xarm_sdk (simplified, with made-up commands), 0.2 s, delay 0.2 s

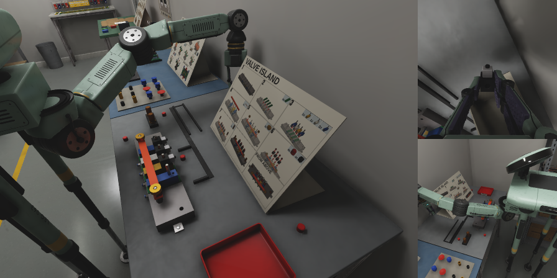R 829 119 112, -9 -17 -98, 83 -56 2, 25. Base. Camera 426 -584 517, 27 72 -64, 91 -40 -6
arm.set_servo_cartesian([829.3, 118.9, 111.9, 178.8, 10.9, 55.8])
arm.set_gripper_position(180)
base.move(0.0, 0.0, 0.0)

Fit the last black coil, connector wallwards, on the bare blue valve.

arm.set_servo_cartesian([750.2, 147.2, 153.9, 179.1, 10.7, 43.7])
arm.set_gripper_position(154)
base.move(-0.1, -0.1, 0.0)
